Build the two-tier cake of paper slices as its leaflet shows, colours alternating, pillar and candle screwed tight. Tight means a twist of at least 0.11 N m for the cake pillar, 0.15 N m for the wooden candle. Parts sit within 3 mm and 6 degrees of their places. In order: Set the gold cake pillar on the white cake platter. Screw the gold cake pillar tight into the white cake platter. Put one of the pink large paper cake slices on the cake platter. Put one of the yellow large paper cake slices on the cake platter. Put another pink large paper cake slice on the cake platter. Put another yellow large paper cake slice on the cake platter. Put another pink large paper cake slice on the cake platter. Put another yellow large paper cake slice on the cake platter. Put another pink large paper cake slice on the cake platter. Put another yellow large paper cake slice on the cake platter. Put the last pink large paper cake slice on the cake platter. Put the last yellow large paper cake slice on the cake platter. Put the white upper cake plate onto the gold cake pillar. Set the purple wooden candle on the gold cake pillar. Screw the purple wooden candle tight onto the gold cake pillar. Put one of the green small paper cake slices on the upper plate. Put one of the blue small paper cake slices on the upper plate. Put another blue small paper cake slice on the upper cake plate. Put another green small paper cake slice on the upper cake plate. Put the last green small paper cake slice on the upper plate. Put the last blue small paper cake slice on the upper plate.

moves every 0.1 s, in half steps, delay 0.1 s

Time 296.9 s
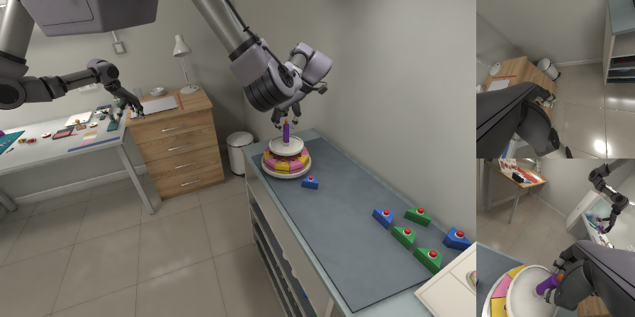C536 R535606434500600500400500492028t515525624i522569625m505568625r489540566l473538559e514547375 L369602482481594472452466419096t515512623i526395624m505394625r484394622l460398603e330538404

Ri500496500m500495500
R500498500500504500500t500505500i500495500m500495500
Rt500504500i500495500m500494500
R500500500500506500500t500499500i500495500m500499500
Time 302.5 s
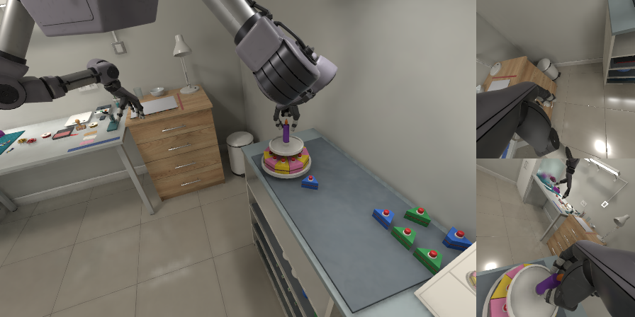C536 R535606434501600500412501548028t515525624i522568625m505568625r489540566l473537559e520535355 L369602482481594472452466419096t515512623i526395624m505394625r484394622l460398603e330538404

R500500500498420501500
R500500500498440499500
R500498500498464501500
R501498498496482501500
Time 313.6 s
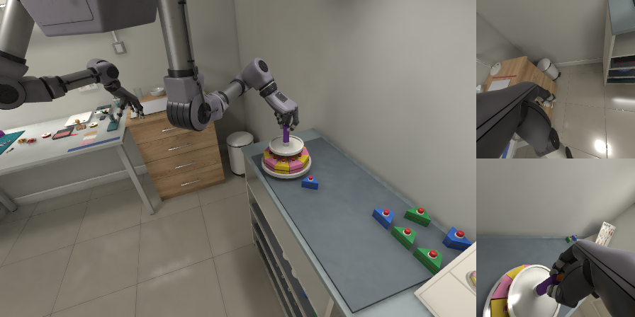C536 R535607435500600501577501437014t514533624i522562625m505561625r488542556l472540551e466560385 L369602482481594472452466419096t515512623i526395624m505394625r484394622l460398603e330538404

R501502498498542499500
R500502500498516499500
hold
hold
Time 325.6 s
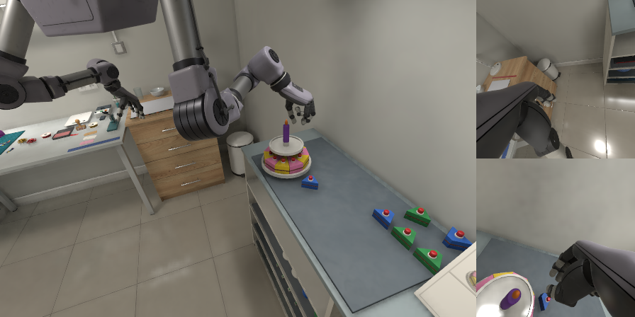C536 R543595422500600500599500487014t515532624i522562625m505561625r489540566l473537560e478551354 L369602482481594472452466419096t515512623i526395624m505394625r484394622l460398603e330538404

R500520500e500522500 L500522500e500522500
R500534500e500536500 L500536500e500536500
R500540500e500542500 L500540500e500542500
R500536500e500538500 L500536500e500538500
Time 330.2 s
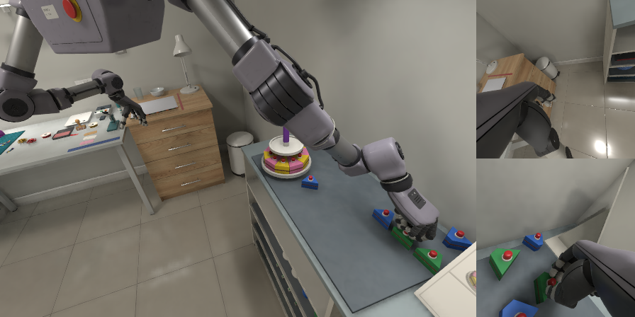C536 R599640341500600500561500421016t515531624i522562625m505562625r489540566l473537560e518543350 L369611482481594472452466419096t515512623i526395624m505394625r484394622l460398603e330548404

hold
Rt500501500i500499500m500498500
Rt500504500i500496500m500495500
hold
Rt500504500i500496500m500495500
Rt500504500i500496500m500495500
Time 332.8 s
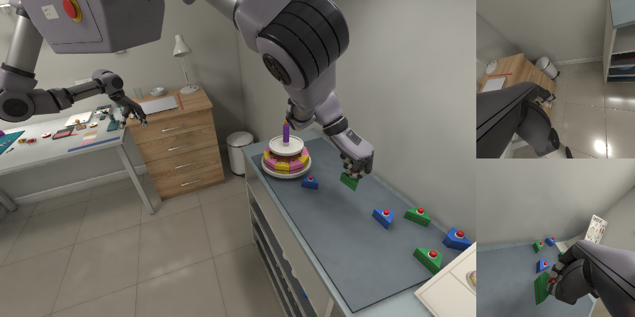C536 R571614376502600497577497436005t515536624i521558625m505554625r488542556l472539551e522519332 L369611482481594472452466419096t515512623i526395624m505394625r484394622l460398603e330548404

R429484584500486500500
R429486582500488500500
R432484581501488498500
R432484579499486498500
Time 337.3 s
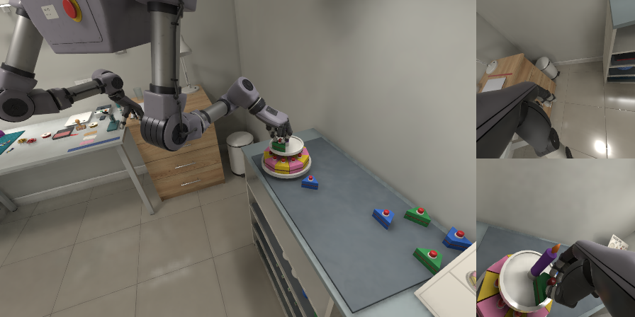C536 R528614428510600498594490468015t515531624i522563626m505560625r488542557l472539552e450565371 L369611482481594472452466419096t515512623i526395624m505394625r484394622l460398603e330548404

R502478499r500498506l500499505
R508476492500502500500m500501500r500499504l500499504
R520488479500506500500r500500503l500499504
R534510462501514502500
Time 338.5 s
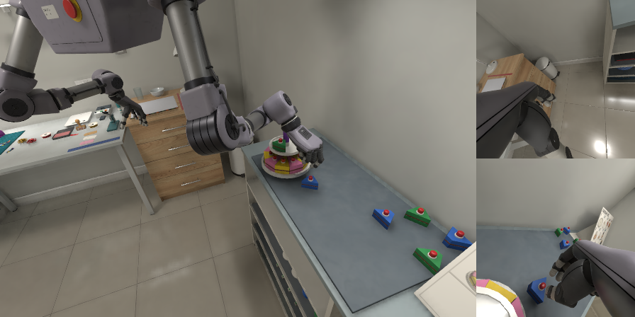C536 R550627402501600499577498437016t515531624i522563626m505562625r489540566l473538559e482560353 L369611482481594472452466419096t515512623i526395624m505394625r484394622l460398603e330548404

R508528494501508502500
R504518501500504500500
R500512500500502500500
R498506499
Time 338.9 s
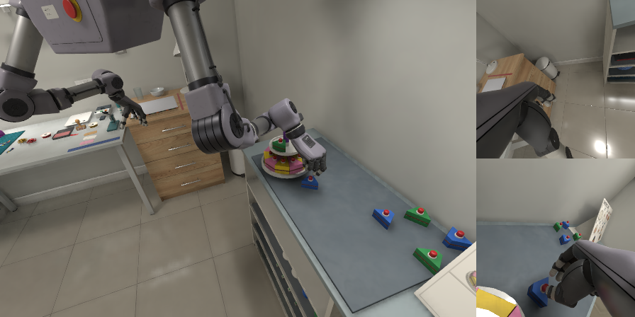C536 R552632401500600500573500432016t515531624i522563626m505562625r489540566l473538559e485561355 L369611482481594472452466419096t515512623i526395624m505394625r484394622l460398603e330548404

hold
hold
hold
R500514500
R498528499
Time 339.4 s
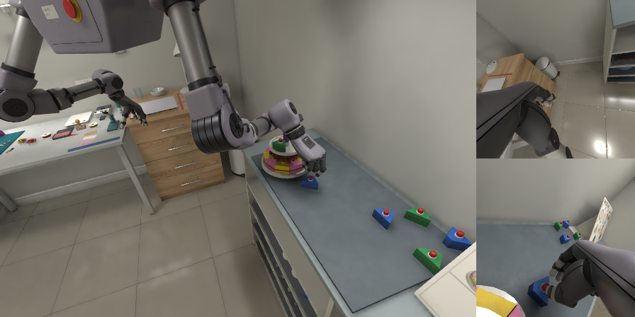C536 R552633401500600500573500432016t515531624i522563626m505562625r489540566l473538559e485561355 L369611482481594472452466419096t515512623i526395624m505394625r484394622l460398603e330548404

R498530501
R500524500
R502516501
R500508500
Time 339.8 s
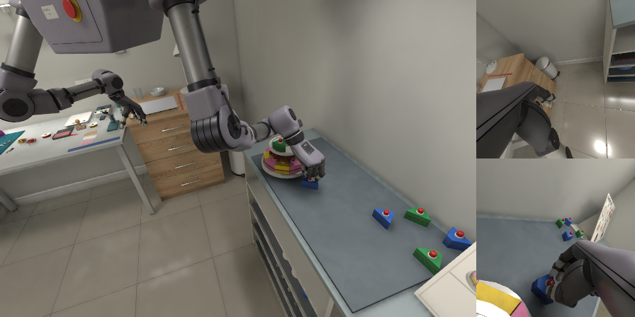C536 R551639401500600500573500432016t515531624i522563626m505562625r489540566l473538559e483563358 L369611482481594472452466419096t515512623i526395624m505394625r484394622l460398603e330548404

hold
hold
hold
Rt500503500i500495500m500497500
Rt500505500i499494500m500495500
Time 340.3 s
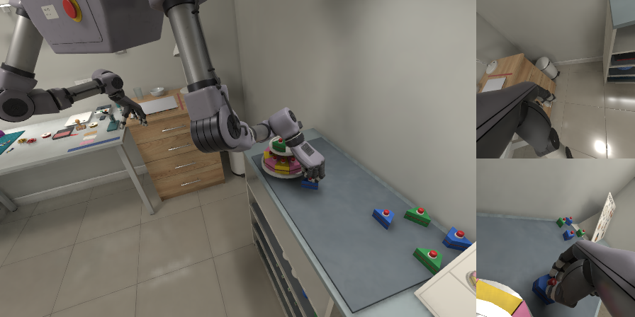C536 R551640401500600500573500432016t515531624i522563626m505562625r489540566l473538559e483563359 L369611482481594472452466419096t515512623i526395624m505394625r484394622l460398603e330548404

Ri499493499
Rt500504500i499493499m500495500
Rt500499500i500498499m500495500
Rm500495500
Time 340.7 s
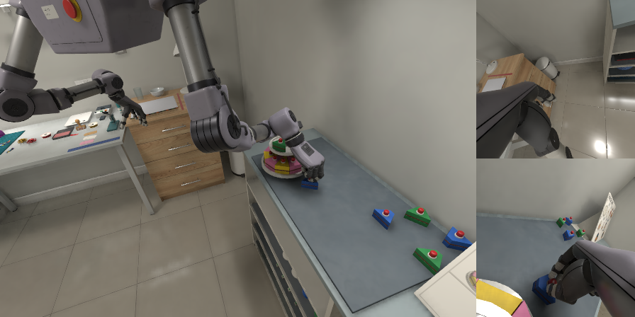C536 R551640401500600500573500432007t515534625i521557626m505557625r489540566l473538559e483563359 L369611482481594472452466419096t515512623i526395624m505394625r484394622l460398603e330548404

R500502500t500504499i500497499m500499499
Rt501510497i500496499m500499498r500500499l500500499
Rt501512497i500495499m500498498r500500497l500500497
hold
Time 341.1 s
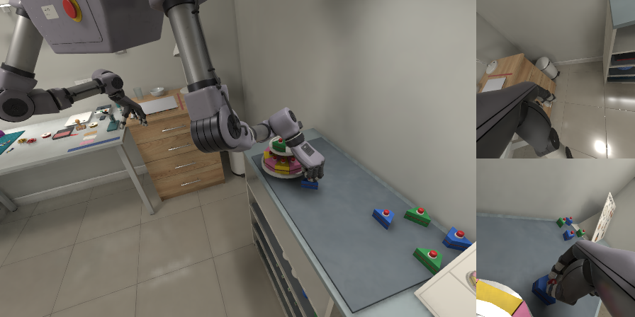C536 R552640401500600500573500432006t515534624i521556625m505556625r489540565l473538559e483563359 L369611482481594472452466419096t515512623i526395624m505394625r484394622l460398603e330548404

Rr500500497
R501492498i500494498r500500497l500500498
R501476498t501511497m500496498l500500498
R499460502500496500500t501509498r500500497l500500498
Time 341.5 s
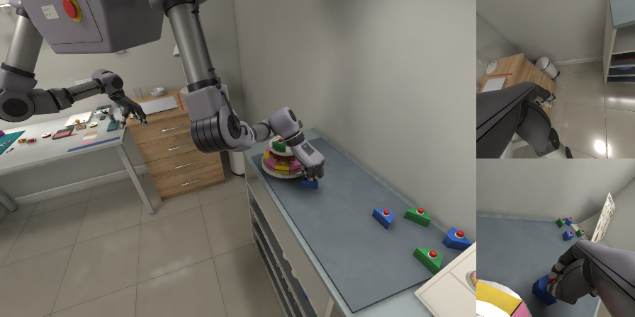C536 R551638401500600500573500432006t514535624i521557626m505556625r489540561l473538556e483563358 L369611482481594472452466419096t515512623i526395624m505394625r484394622l460398603e330548404

R499450504498486499500r500501497l500500498
R497440510498478499500l500501498
R493432517498470499500t502509497m500497499r500501498l500501498
R489430526499466498500
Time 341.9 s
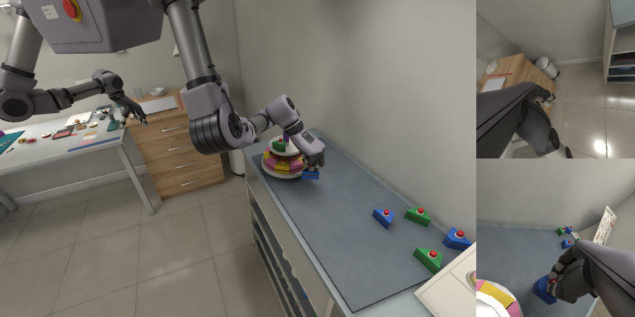C536 R551626402500600499581499442006t514535625i521556626m505556625r488541558l473538553e484560353 L369611482481594472452466419096t515512623i526395624m505394625r484394622l460398603e330548404

R482434534499466498500t502511497i499493498m500496499r500501498l500501498
R475442545498466499500t502512496m500495498
R469452552498466499500i499492497r500501499l500501499
R470460554499468498500
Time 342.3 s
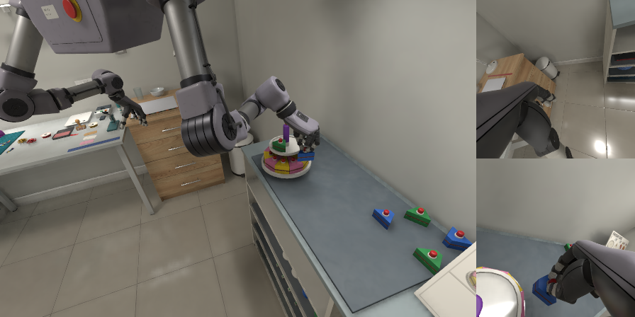C536 R546612411502600498594497465005t515536625i521557626m505555625r488542556l472539551e481558349 L369611482481594472452466419096t515512623i526395624m505394625r484394622l460398603e330548404

R473464553499470498500
R476468547499472498500t502510497i499493498m500496498l500501500
R481476538501478498500t502509498i499494498m500497499
R487488525501484498500
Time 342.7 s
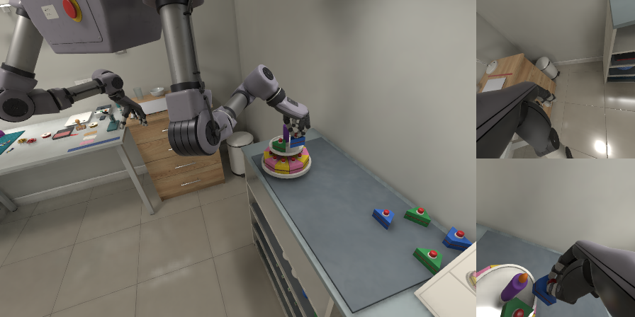C536 R541605421505600497599495486005t515536624i521556626m505555625r488542556l472540551e472562355 L369611482481594472452466419096t515512623i526395624m505394625r484394622l460398603e330548404

R492500514500490500500
R496508507t501509497
R498510501502498501500
hold
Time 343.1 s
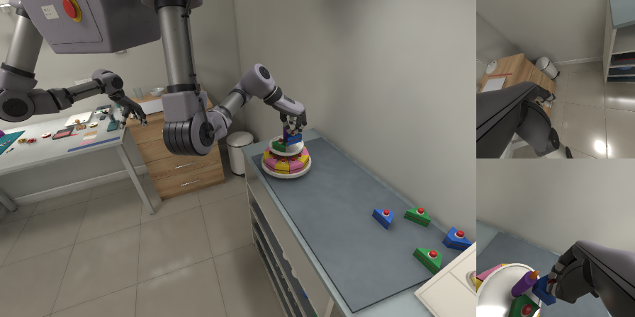C536 R539605424505600497600495493005t515535625i521556626m505555625r488542556l472541551e468563358 L369611482481594472452466419096t515512623i526395624m505394625r484394622l460398603e330548404

hold
hold
R502510501504506501500
R502518501508512502500
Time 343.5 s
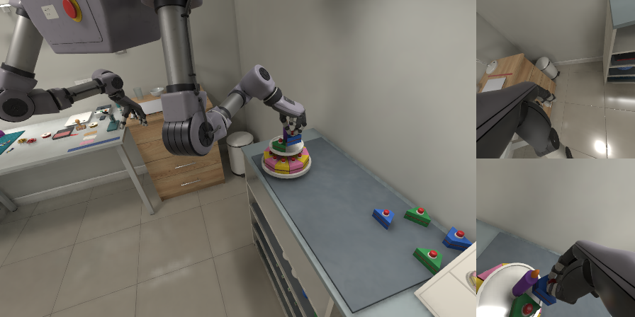C536 R539605424505600499600495493005t515535625i521556626m505555625r488542556l472541551e468563357 L369611482481594472452466419096t515512623i526395624m505394625r484394622l460398603e330548404

R500522506
R497522510502502499500
R495520509
R496516505
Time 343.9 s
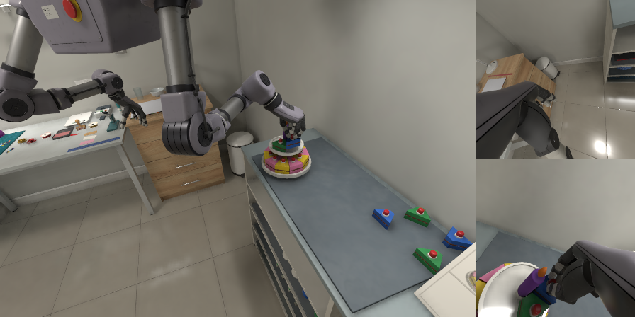C536 R539610426505600502599496488005t515535625i521556626m505555625r488542556l472541551e467564359 L369611482481594472452466419096t515512623i526395624m505394625r484394622l460398603e330548404

R498512501
R498510499
R497510497
R499508498
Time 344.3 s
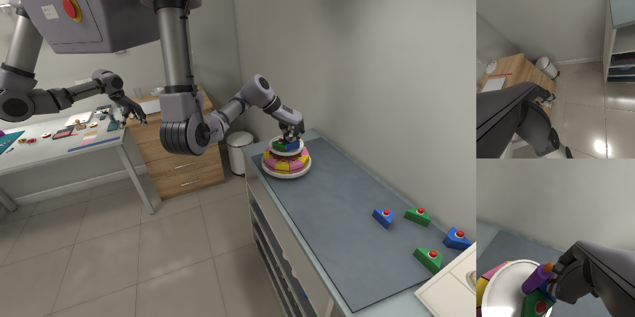C536 R538613426505600502599495488005t515535625i521556626m505555625r488542556l472541551e466564360 L369611482481594472452466419096t515512623i526395624m505394625r484394622l460398603e330548404

R498506499
R500502500
hold
hold
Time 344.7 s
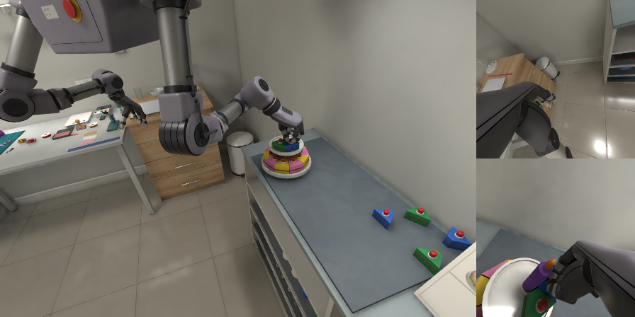C536 R538614426505600502599495488005t515535625i521556626m505555625r488542556l472541551e465564360 L369611482481594472452466419096t515512623i526395624m505394625r484394622l460398603e330548404

hold
Rt502507498i500495498m500498499
Rt501502500i500498500m500499500
Rt500499500i500501500m500501500
hold
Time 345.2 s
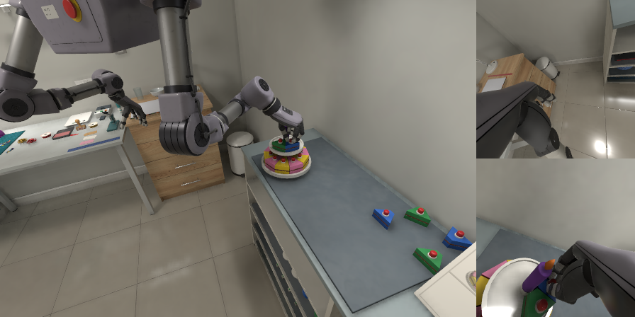C536 R538614426505600502599495488007t515534625i521557626m505556626r488542556l472541551e465564360 L369611482481594472452466419096t515512623i526395624m505394625r484394622l460398603e330548404

Rt500499500i500501500m500501500
Ri500501500m500501500
Rt500497500i500503500m500504500
Rt500496500i501506500m500506500r500499503l500499502
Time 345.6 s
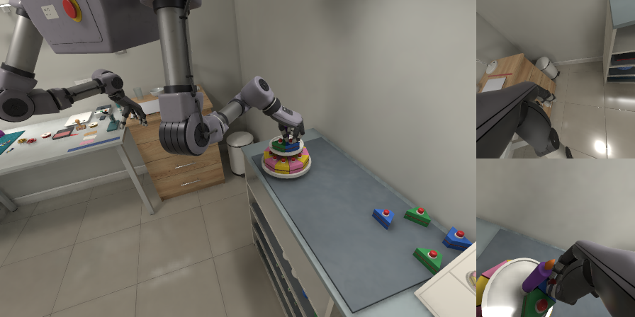C536 R538614426505600502599495488010t515533625i521558626m505557626r488542556l472541551e465564360 L369611482481594472452466419096t515512623i526395624m505394625r484394622l460398603e330548404

Rt500497500i500504500r500499505l501498505
Rt500500499r500499505l501498506
Ri500500499r500499506l500498505
Rr500499505l500499504
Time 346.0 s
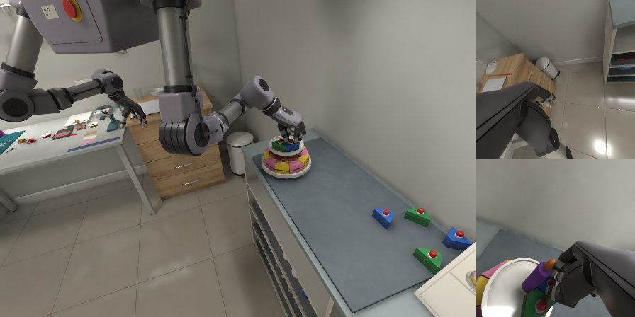C536 R538614426505600502599495488017t515531624i522563626m505563626r488541561l473538556e465564360 L369611482481594472452466419096t515512623i526395624m505394625r484394622l460398603e330548404

R500498500r500499504
R500488500
R499476502
R499474502
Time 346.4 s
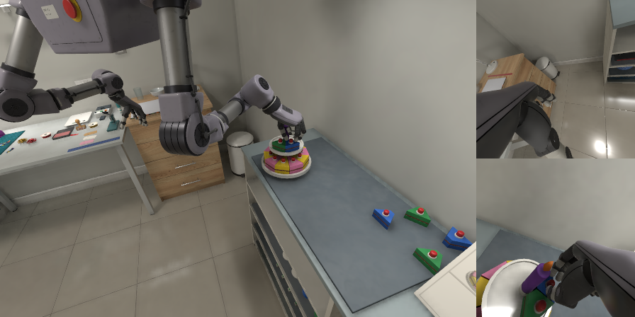C536 R538612426505600502599495488016t515531624i522563625m505563626r489540566l473538559e465564360 L369611482481594472452466419096t515512623i526395624m505394625r484394622l460398603e330548404

R500478500
R501486498
R502492499
R500496500
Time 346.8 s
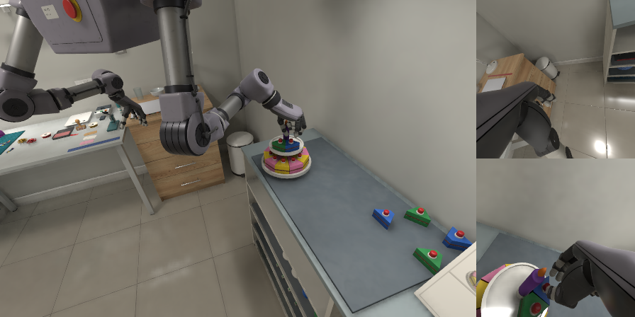C536 R538608426505600502599495488016t515531624i522563625m505563626r489540566l473538559e466564359 L369611482481594472452466419096t515512623i526395624m505394625r484394622l460398603e330548404

hold
R500500500
hold
hold
B496496503
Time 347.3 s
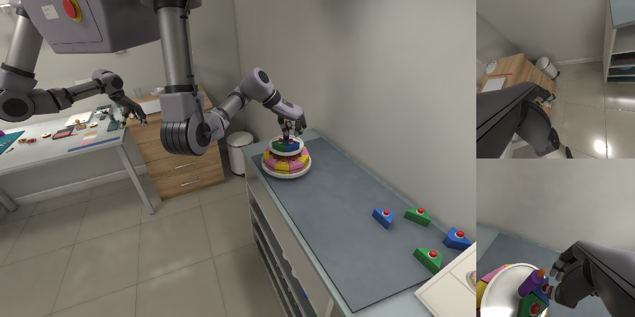C536 R538608426505600502599495488016t515531624i522563625m505563626r489540566l473538559e466564359 L369611482481594472452466419096t515512623i526395624m505394625r484394622l460398603e330548404

B489488508
B481479513
B474470519
B468463523
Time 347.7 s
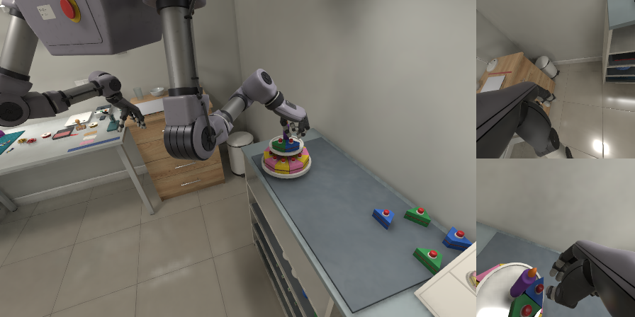C536 R541608421505600502599495491016t515531624i522563625m505563626r489540566l473538559e469564354 L370611472482594472455466418096t515512623i526395624m505394625r484394622l460398603e333548396

B463458526
B459454529
B458452531
B459452531
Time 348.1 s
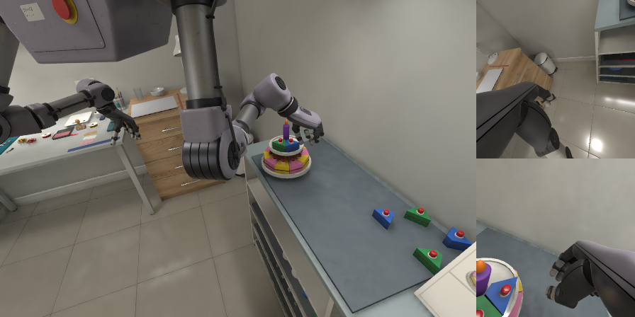C536 R549608408505600502600495499016t515531624i522563625m505563626r489540566l473538559e483564336 L374611444484594470462466414096t515512623i526395624m505394625r484394622l460398603e343548367

B459452530
B462456528
B465460526
B470466522
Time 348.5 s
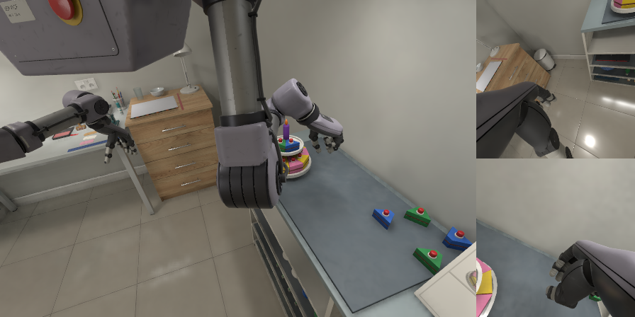C536 R559608395505600502600495508016t515531624i522563625m505563626r489540566l473538559e500564317 L382611415487594469470466411096t515512623i526395624m505394625r484394622l460398603e358548335

B475472518
B483481513
B491490507
hold
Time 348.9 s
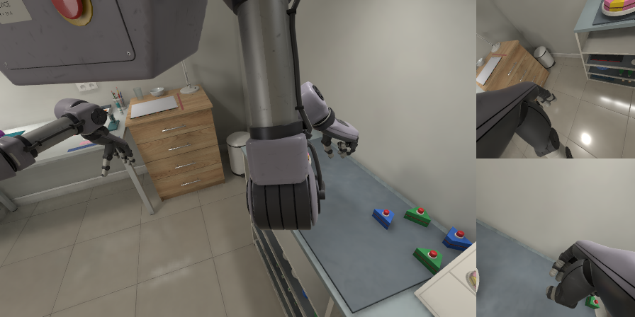C536 R565608388504600503599495513016t515531624i522563625m505563626r489540566l473538559e511564307 L387611400488594468474466409096t515512623i526395624m505394625r484394622l460398603e368548316

hold
R513504491500506500500 B500500500
R532510476500512500500
R551516458499518502500
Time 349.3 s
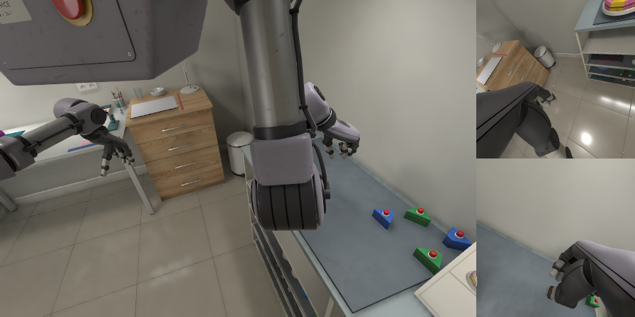C536 R567608387504600503599495510016t515531624i522563625m505563626r489540566l473538559e513563305 L387611400488594468474466409096t515512623i526395624m505394625r484394622l460398603e369548315

R562520449499524502500
R571524439498528501500
R573528437498528501500
R573526439500530500500
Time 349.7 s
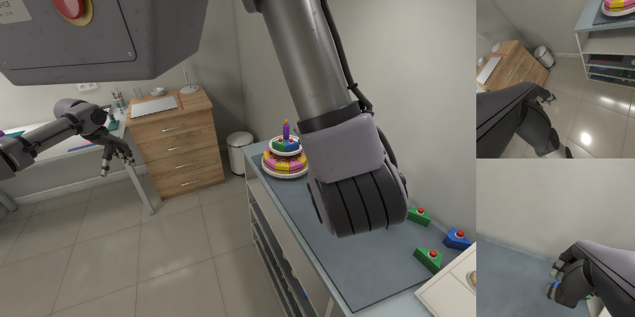C536 R581613375503600501600497492016t515531624i522563625m505563626r489540566l473538559e531556298 L387611400489594468474466409096t515512623i526395624m505394625r484394622l460398603e369548315

R575526440500530500500
R575524440499530502500
R575524440499530502500
R576524436498530501500
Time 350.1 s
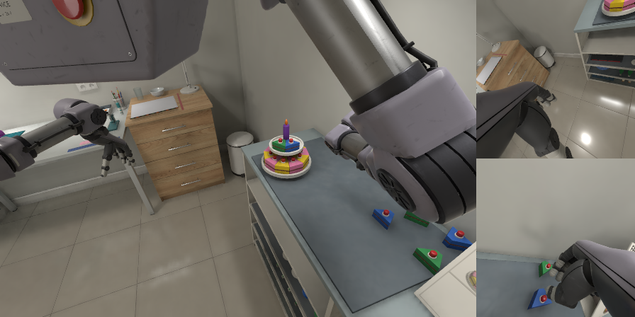C536 R597619362502600501595498469016t515531624i522563625m505563626r489540566l473538559e549545294 L387611400489594468474466409096t515512623i526395624m505394625r484394622l460398603e369548315

R574524435498530501500
R576524436499530502500
R577524440500528500500
R571524445500526500500
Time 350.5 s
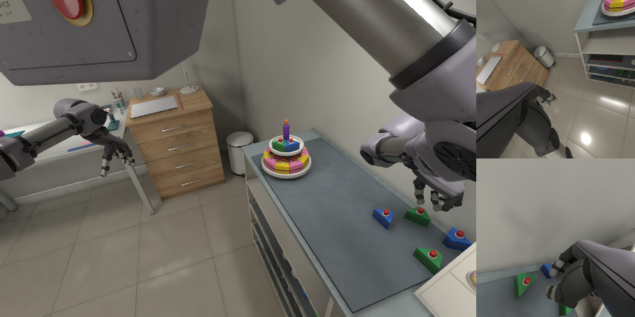C536 R614625348501600500586499448016t515531624i522563625m505563626r489540566l473538559e562536295 L387611400489594468474466409096t515512623i526395624m505394625r484394622l460398603e369548315

R563522451499524502500
R548516461500518500500
R535514472500514500500
R517516482498510499500
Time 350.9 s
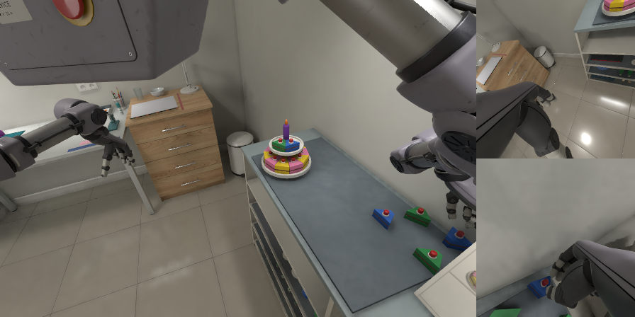C536 R627629338500600500576500435016t515531624i522563625m505563626r489540566l473538559e566535299 L387611400488594468474466409096t515512623i526395624m505394625r484394622l460398603e369548315

R506514493
R501512498500502500500
R502508501
R502506501
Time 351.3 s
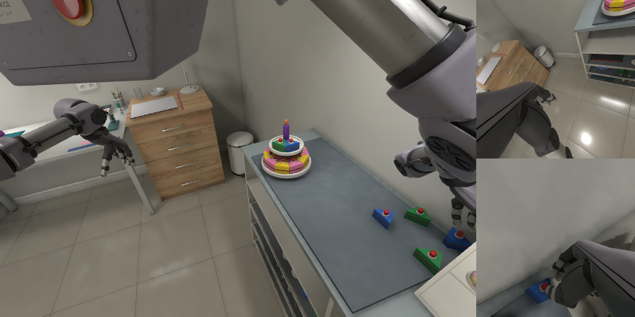C536 R629632336500600500573500432016t515531624i522563625m505563626r489540566l473538559e564538302 L387611400488594468474466409096t515512623i526395624m505394625r484394622l460398603e369548315

hold
hold
hold
R498514501
R498526499
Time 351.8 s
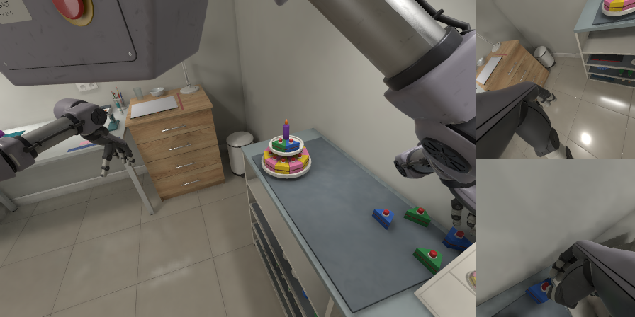C536 R629633336500600500574500432016t515531624i522563625m505563626r489540566l473538559e564539302 L387611400488594468474466409096t515512623i526395624m505394625r484394622l460398603e369548315

R500528500
R502522501
R502514501
R500510500
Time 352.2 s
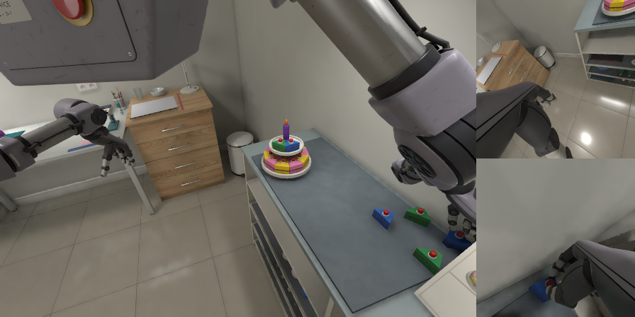C536 R629638337500600500574500432016t515531624i522563625m505563626r489540566l473538559e561544306 L387611400488594468474466409096t515512623i526395624m505394625r484394622l460398603e369548315

R500504500
hold
hold
Rt500502500i500497500m500496499
Rt500504500i500496500m500494499
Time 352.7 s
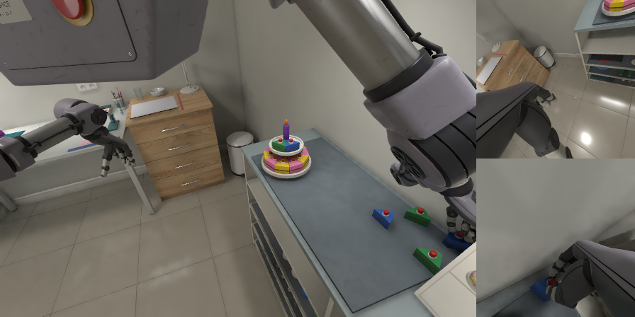C536 R629639337500600500574500432016t515531624i522563625m505563626r489540566l473538559e560545307 L387611400488594468474466409096t515512623i526395624m505394625r484394622l460398603e369548315

Ri500496500m500495500
Rt500503500i500495500m500496500
Rt500503500i500495500m500496500
Rt500499500i500500499m500495500
